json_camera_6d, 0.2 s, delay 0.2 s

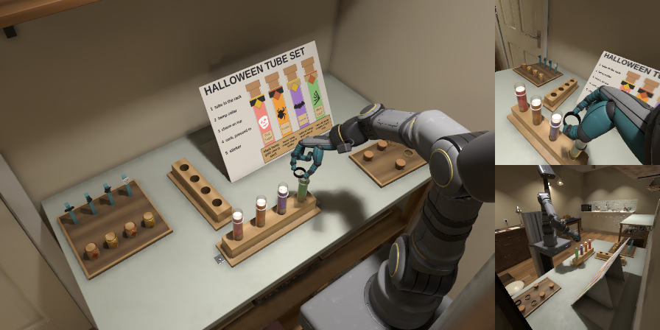R 129 13 1012, -35 85 40, -72 -51 47, 15, tips 13 20 104, 13 57 105, 5 38 53. Base. Camera 960, 0 -67 -74
{"arm": {"position": [0.129, 0.013, 1.012], "rotation": [-0.604, 0.127, -0.787, -0.718, -0.515, 0.468], "gripper": 0.015, "thumb": [0.013, 0.020, 0.104], "index": [0.013, 0.057, 0.105], "middle": [0.005, 0.038, 0.053]}, "base": [0.000, 0.000, 0.000]}

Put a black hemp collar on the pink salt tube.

{"arm": {"position": [0.024, 0.052, 0.959], "rotation": [-0.571, 0.141, -0.809, -0.751, -0.488, 0.445], "gripper": 0.000, "thumb": [0.015, 0.038, 0.099], "index": [0.015, 0.040, 0.099], "middle": [0.005, 0.038, 0.053]}, "base": [0.000, 0.000, 0.000]}
